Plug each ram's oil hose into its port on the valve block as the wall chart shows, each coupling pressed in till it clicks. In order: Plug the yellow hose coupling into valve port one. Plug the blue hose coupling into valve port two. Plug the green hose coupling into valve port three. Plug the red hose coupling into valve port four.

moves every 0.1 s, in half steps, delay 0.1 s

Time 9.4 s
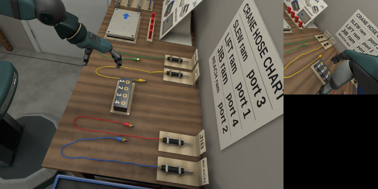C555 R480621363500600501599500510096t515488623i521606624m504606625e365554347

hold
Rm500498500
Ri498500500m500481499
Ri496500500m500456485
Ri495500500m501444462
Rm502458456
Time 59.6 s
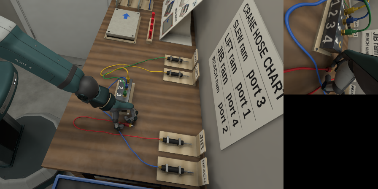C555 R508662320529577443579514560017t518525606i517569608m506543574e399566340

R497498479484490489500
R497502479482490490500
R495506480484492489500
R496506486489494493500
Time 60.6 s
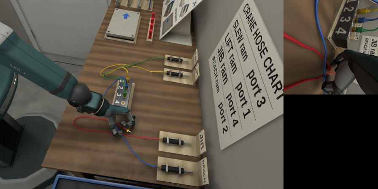C555 R507662314541565436575516564017t518525606i517570608m506543574e398565339

R495504503t500505500i500495500
R497504502
Ri500495500
Ri501495500
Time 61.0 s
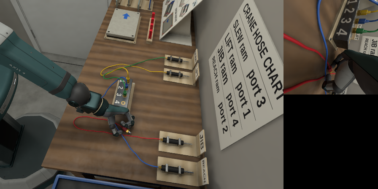C555 R507663314541565436575515564012t517528606i517566608m506543574e398565339

Ri501495500
Rt500502500i501495500
Rt500503500i500494500
Rt500504500i500495500
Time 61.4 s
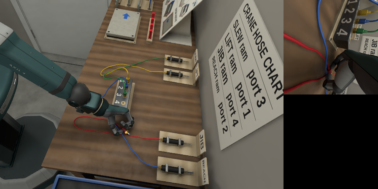C555 R506663314541565436575516564007t517530607i518561608m506543574e398565339

Rt500504500i500494500
Rt501501499i501498498
Rt501505497i501494496m500500498
Rt501509496i502491494m500500497
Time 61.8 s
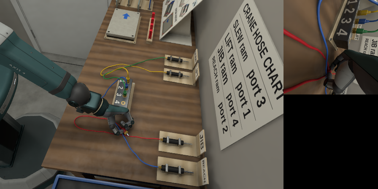C555 R506663315541565436575516564003t517532607i518557609m506543574e398565339

R502498499t501510496i502490495m500500497
R508494502502502499500m500500497
R517488506505502497500m500500497
R525492511511506491500m500500497
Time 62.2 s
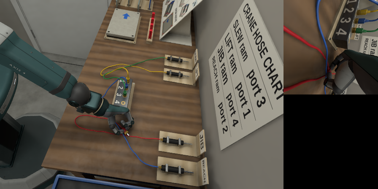C555 R507662315541565436575515564002t518533607i519557609m506544571e398565339

R528500511515510486500
R523506507513510487500t500507496i500494496m500499500
R514510503511508491500t500502498i499500498m500500504
R507510503t500499499i499505499m500500506
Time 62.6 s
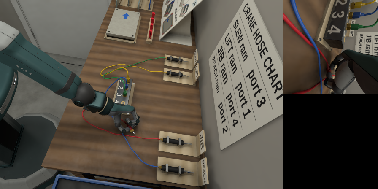C555 R513662317543567440580503560002t518533607i519557609m506543568e401567339

R501508502t500498500i499506499m500500502
R500510500i499505500m500500502
R501508497m500500502
hold
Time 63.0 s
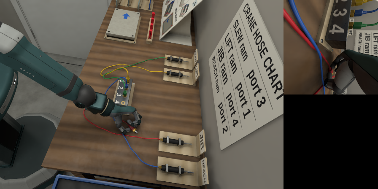C555 R513664317543568441581500559006t517532606i518562608m506543572e402568339

R502504499t501499500
R502504499t501504500i501496500
hold
Ri500495500
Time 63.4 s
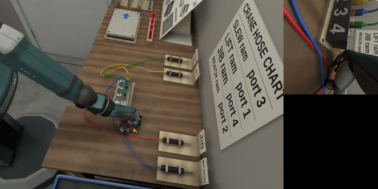C555 R514664317543568441581500559006t517532606i518563607m506543575e403568339

Rt500500499i500499500
R499504498500500500500t501503498i501496498m500500498
Rt501506496i501493496m500500497
Rt501507497m500500497
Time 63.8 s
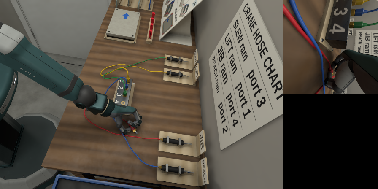C555 R514664317543568441581500559003t517534606i518561608m506543574e403568339

R499496498t500507497i501492496m500500497
R499486498m500500497
R500474500t500505498i501493497m500500497
R500468500t500503499i501496498m500500497
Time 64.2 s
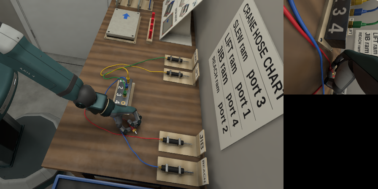C555 R514663317543568441581500559002t518535605i518560607m507543570e402568339

R500476500t500502500m500500497
Rm500500497
Rm500500497
Ri500497499m500501498
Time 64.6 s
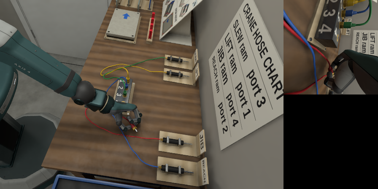C555 R514658317543568441581500559002t518535606i518560607m507543566e400566339

R500498500502502499500
R500488500513510499500
R499478503526518496500
R498474504530520496500
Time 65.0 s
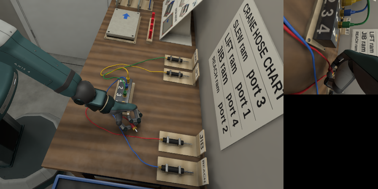C555 R514658317541570442583497556003t518534606i518560608m507544564e399566339

R498474504530520496500
R499474503530522496500
R498476504532522495500
R498478504530522496500
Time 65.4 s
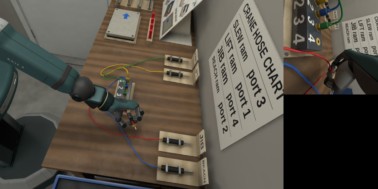C555 R513652318536581454590483540003t518534606i518560608m507544564e396564339

R498478504530520496500
R497478507530520496500
R495478508532522495500
R495480508532522495500t500504498i501496498m500501499
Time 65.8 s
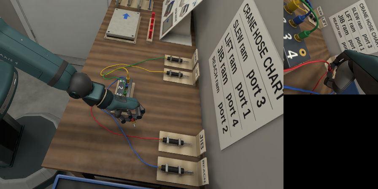C555 R512648320532589468594473520003t518534606i518560608m507544564e393563339

R495484508530520496500
R493486509529520494500
R494486510531520493500
R494488513532520495500
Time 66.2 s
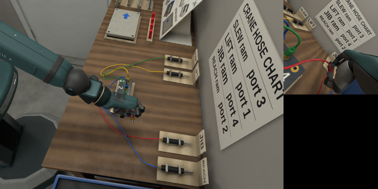C555 R511644322532594485594467497003t517535606i518560608m507545564e390561340

R492490514531520498500
R490492515530520496500
R491492517532520495500
R491494520532520495500
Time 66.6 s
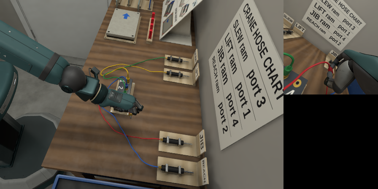C555 R509642326534594502591467475003t517535606i518560608m507545564e388560340

R489496521532518495500
R490498522530518496500
R488502523531518498500
R488502523533518497500
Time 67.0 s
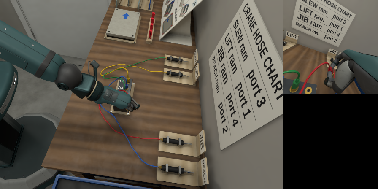C555 R507641331539590520585473455003t517535606i518560608m507545564e385559341

R487500524533518497500
R488500526533518497500
R488502526533518497500
R488504523533518497500
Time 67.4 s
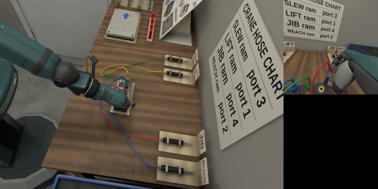C555 R505641337545582535577484438003t517535606i518560608m507545564e382558342

R490510522531518498500
R493524516530516499500
R496536509525514499500
R499528505513508499500
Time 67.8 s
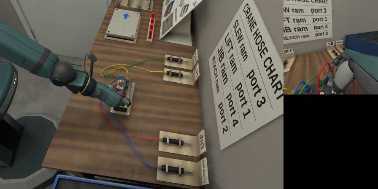C555 R503643342553571547567499426003t517535606i518560608m507545564e382558343

R498514501
hold
R502502499
hold
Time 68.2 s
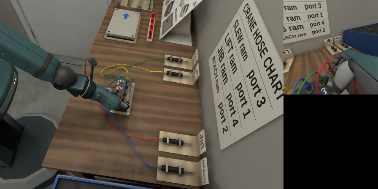C555 R503647342555568549564504423003t517535606i518560608m507545564e384559343

R500500500
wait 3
R500502500
R500506500
R500508500
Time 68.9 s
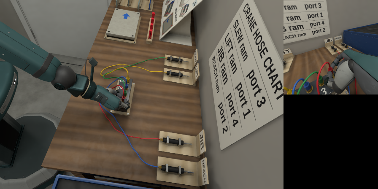C555 R503647342555568549564503424003t517535606i518560608m507545564e384559343

R500510500
R500510500
hold
R499506498t501505498
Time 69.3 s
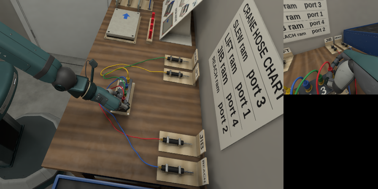C555 R503649342555568549564503424003t518535606i519560607m507545564e386559343

Rt501506497i501495498
Rt501507497i501494498m500500499
R498504501t501508496i501493497
R498508501i501492496
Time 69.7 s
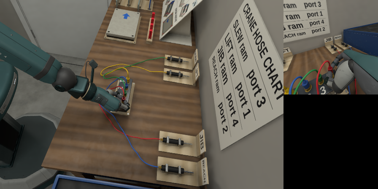C555 R503649342555568549564503423003t518535606i519560607m507545563e386559343

R498514501t500508496
R498518501
R497522502
R496522500
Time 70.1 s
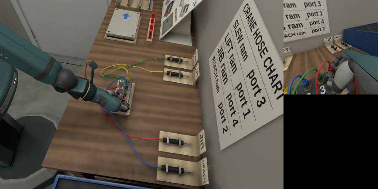C555 R503650342555568549564503423003t519535606i519560607m507545563e386560343

R496526500
hold
hold
R497508502
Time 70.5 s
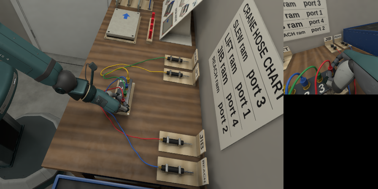C555 R503652342555568549564503423003t520535605i519560606m507545563e388560343

R498502501
R500496500
R500492500
R501492502t499507496i501493497
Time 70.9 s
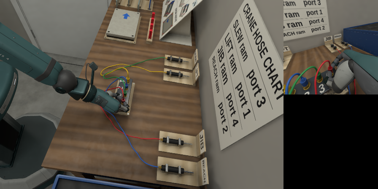C555 R503652342555568549564503423003t519535606i518560607m507545563e387560343

Rt500508496i501492496
hold
hold
Rt501504498i501496498
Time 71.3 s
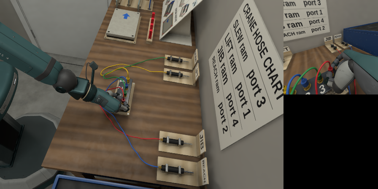C555 R503651342555568549564504423003t517535606i518560608m507545563e387560343

Rt501500500i500499500
Rt500498500i500502500
Rt500495501i499505500
Rt500495500
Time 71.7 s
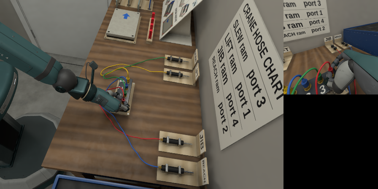C555 R503651342555568549564503423005t517533606i518561608m507545563e387560343

Ri500504500m500500501
Ri500502500m500499505
Rm500498507
R490496492500502500500t499495500i499504500m500498508
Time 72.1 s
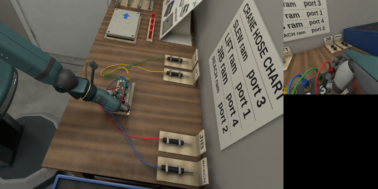C555 R503651342555568549564503423011t518529606i518565608m507544565e386560343

R476486479500506500500m500500506
R465476469500508500500t499490501i499511500m500500504
R462468467500508500500t498491501m500501503
R460456463500508500500t499493500
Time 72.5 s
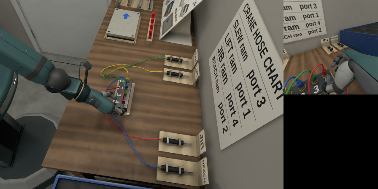C555 R497647337557568547561504421022t517522607i517573608m507543573e381558343

R457442463500508500500
R456434461500510500500
R456432461500510500500
R465448469498508501500
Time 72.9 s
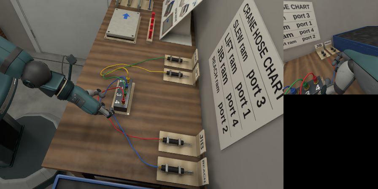C555 R488634329560567543555503417029t516517607i516577608m507544574e367554343

R484476484
hold
hold
hold
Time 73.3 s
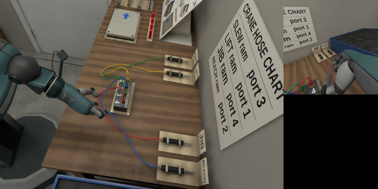C555 R485629326561568541554503416029t516517607i516577608m507544574e359554345

hold
R500500500
hold
hold
